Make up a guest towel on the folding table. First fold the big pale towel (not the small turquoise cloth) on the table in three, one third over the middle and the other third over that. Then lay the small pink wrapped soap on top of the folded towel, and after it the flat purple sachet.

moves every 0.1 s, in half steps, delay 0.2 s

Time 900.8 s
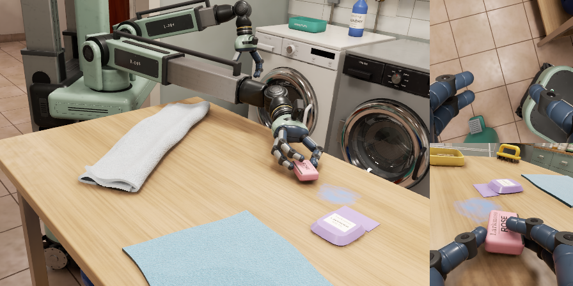C524 R557605460520525405405482475027t500477644i512513643m488529647e525589533 L539611658514594468408500461060t500539645i512462647m488463647e507561683

R523498467500460500500
R526498464500460500500
R529500461500460500500
R531500453499462498500
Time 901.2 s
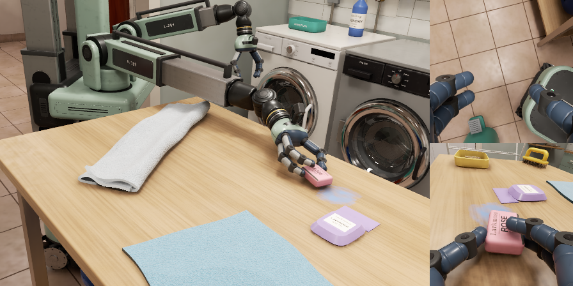C524 R561605455540526412413482455027t500477644i512513643m488529647e518589526 L539611658514594468408500461060t500539645i512462647m488463647e507561683

R535502448499464498500
R535504442499466498500
R530504451498476499500
R522504463498484499500
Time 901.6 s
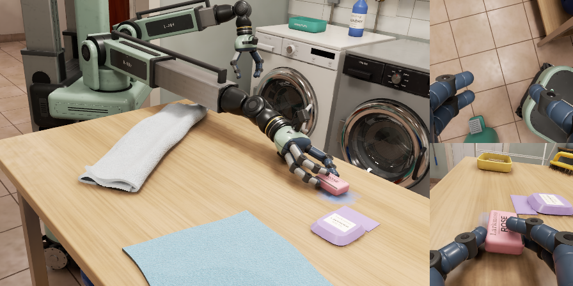C524 R567606447557525422423483438027t500477644i512513643m488529647e515590513 L539611658514594468408500461060t500539645i512462647m488463647e507561683

R513502479
hold
hold
hold
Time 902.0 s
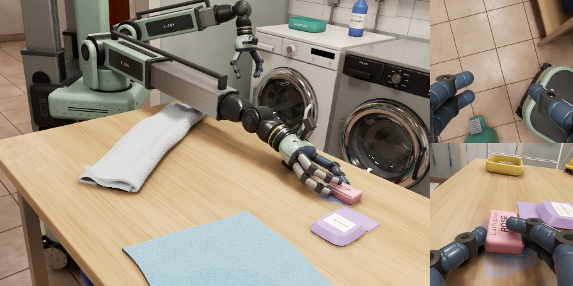C524 R570607442562525426428483433027t500477644i512513643m488529647e515591506 L539611658514594468408500461060t500539645i512462647m488463647e507561683

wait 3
R500500500t500512497m500480494
R498500499
R497500497
R493500496
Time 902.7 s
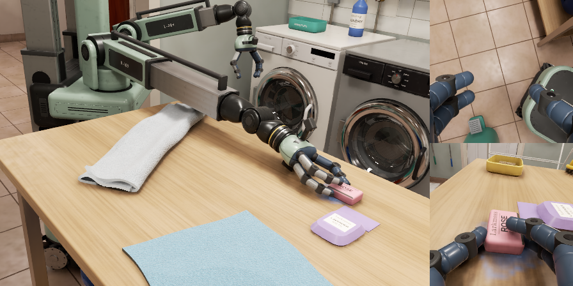C524 R570607442563525426428483433027t500477645i512513643m488529647e515591506 L539611658514594468408500461060t500539645i512462647m488463647e507561683

R490500493
R488500492
R486500491
R481500492
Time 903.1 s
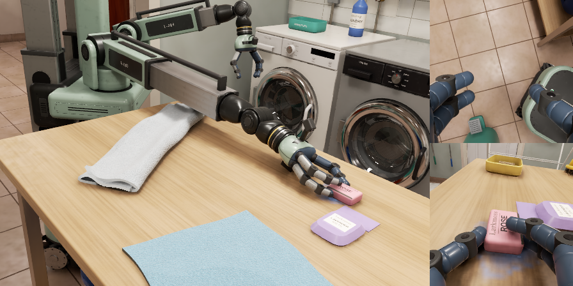C524 R569607442563525426428482433027t500476645i512513643m488529647e514591505 L539611658514594468408500461060t500539645i512462647m488463647e507561683

R480500492
R477500493
R477500493
R480500496
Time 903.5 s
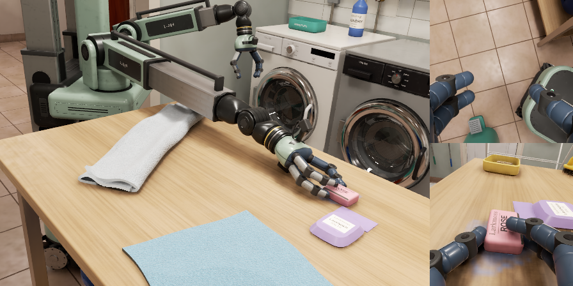C524 R567607440563525426428482433027t500476645i512513643m488529647e512591505 L539611658514594468408500461060t500539645i512462647m488463647e507561683

R486500498
hold
hold
hold
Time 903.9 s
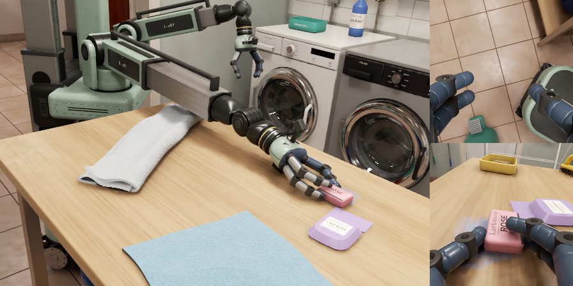C524 R564607440563525426428482433027t500476645i512513643m488529647e510591504 L539611658514594468408500461060t500539645i512462647m488463647e507561683

R498500499
hold
R496500499
R492500500
R485500500
R482500499
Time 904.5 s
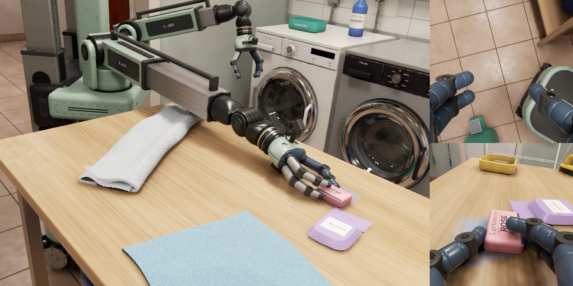C524 R563607440563525426428482433027t500476645i512513643m488529647e509591504 L539611658514594468408500461060t500539645i512462647m488463647e507561683

R478500497
R478500497
R476500497
R478500497
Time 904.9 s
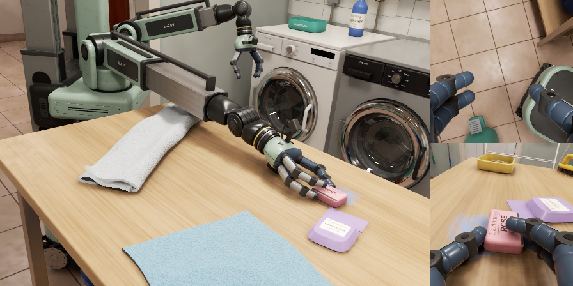C524 R560607439563525426428482433027t500476645i512513643m488529647e507591504 L539611658514594468408500461060t500539645i512462647m488463647e507561683

R478500497
R478500495
R478500495
R483500495
